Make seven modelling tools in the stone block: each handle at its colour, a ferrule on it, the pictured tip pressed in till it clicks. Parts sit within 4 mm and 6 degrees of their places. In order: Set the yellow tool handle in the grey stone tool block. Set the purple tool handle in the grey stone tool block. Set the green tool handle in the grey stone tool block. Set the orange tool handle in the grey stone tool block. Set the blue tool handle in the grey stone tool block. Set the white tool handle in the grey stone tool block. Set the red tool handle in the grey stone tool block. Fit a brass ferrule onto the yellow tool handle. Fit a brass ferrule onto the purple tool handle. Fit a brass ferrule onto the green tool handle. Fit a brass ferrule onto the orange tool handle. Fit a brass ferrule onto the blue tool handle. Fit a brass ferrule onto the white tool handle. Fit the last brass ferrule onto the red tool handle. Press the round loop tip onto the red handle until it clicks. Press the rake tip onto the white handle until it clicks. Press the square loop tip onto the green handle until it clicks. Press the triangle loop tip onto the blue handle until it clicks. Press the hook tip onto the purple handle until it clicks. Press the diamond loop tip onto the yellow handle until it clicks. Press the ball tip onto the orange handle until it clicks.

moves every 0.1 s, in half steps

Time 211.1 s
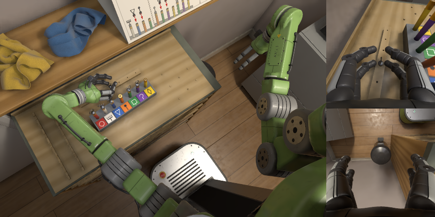C574 R615703367500600500418500443126t518426647i518574647m482574647r482426647e606658292 L459709330559557557570500428017t518517646i518484647m482483647r482517647e480668244

hold
Lt500498500i500503500m500503500r500497500
Lt500495500i500505500m500505500r500495500
Li500505500m500505500r500495500
Lt500495500i500505500m500505500r500495500
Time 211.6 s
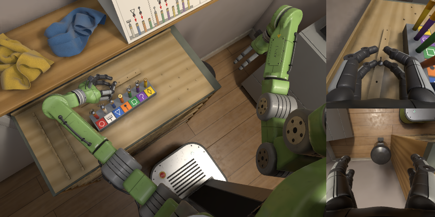C574 R615703367500600500418500443126t518426647i518574647m482574647r482426647e606658292 L459709330559557557570500429009t518512646i518487647m482486647r482514647e480668244

Lt500495500i500505500m500506500r500499500
Li500505500m500501499
Lt500495500i500506500
Lt500500499i500502499m500505498r500496498
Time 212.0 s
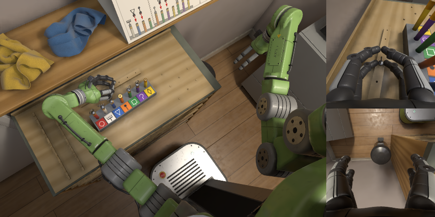C574 R615703367500600500418500443126t518426647i518574647m482574647r482426647e606658292 L459709330559557557570500429000t518507647i518493647m482487647r482514648e480668244

Lt500497498i500506497m500510497r500490496
Lt500494497i500510495m500515495r500486495
Lt500492496i500512494m500517493r500483493
Lt500493497
Lt500493497
L503496499
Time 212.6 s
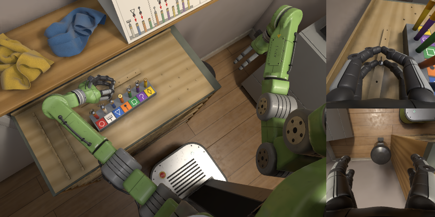C574 R615703367500600500418500443126t518426647i518574647m482574647r482426647e606658292 L459709330559557557570500429000t518506645i518495646m482488647r482514647e480668244

L503488499
L503476499
L503462499
L506456500503498499500
